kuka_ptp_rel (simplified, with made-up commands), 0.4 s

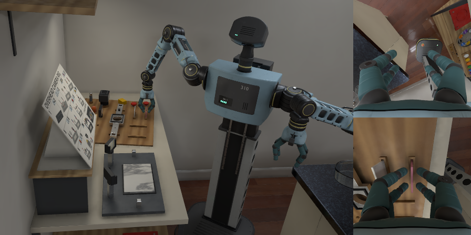R joints 41 139 -128 105 -33 24 -27, -79 -580 63, 0 0 -100, -50 87 0, 17, tips 19 -16 131, 19 16 131, -19 16 131, -19 -16 131. L joints 82 79 -61 126 -78 108 -41, 360 300 300, 0 0 -100, 0 -100 0, 60, tips 19 38 131, 19 -38 131, -19 -37 131, -19 38 131. Torso joints 730. Base. Camera 1510 353 978, -81 -37 -46, -46 89 9

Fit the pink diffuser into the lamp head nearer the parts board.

R: PTP_REL {A1 0.05, A2 -0.11, A3 -0.01, A4 -0.12, A5 0.02, A6 0.02, A7 0.02}
R: GRIP(3.4)
R: SET_thumb({thumb_x 0.0, thumb_y 9.0, thumb_z 0.0})
R: SET_index({index_x 0.0, index_y -6.3, index_z 0.0})
R: SET_middle({middle_x 0.0, middle_y -7.6, middle_z 0.0})
R: SET_ring({ring_x 0.0, ring_y 7.1, ring_z 0.0})
L: GRIP(60.3)
